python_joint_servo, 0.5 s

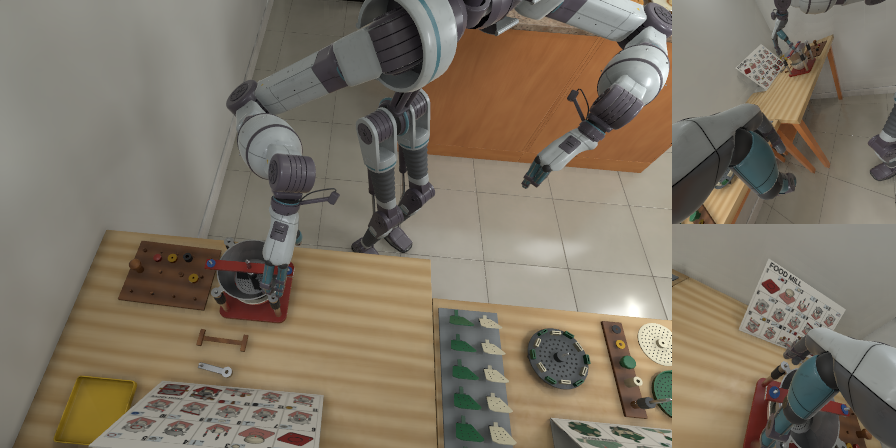R joints -36 27 68 139 38 -89 40, 183 -671 206, -2 0 -100, 50 -86 -1, 119, tips 22 -13 152, 33 129 154, 9 129 155. L joints 77 52 -75 133 85 -60 -15, 414 23 225, -2 -2 -100, 2 100 -2, 23, tips 21 -28 153, 22 -88 154, 9 -54 93. Torso joints 543. Base. Camera 552 -855 1113, -36 34 -87, 64 77 3
right.servo_j([-0.634, 0.466, 1.180, 2.417, 0.662, -1.552, 0.707])
right.gripper.move(0.119)
right.move_thumb(0.022, -0.013, 0.152)
right.move_index(0.033, 0.129, 0.154)
right.move_middle(0.009, 0.129, 0.155)
left.servo_j([1.344, 0.905, -1.308, 2.325, 1.485, -1.043, -0.254])
left.gripper.move(0.023)
left.move_thumb(0.021, -0.028, 0.153)
left.move_index(0.022, -0.088, 0.154)
left.move_middle(0.009, -0.054, 0.093)
torso.move(0.543)
base.move(0.000, 0.000, 0.000)

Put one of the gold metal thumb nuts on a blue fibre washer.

right.servo_j([-0.673, 0.459, 1.351, 2.353, 0.807, -1.531, 0.578])
right.gripper.move(0.095)
right.move_thumb(0.021, 0.001, 0.154)
right.move_index(0.034, 0.116, 0.155)
right.move_middle(0.009, 0.113, 0.154)
left.servo_j([1.344, 0.905, -1.308, 2.326, 1.484, -1.043, -0.253])
left.move_index(0.022, -0.089, 0.154)
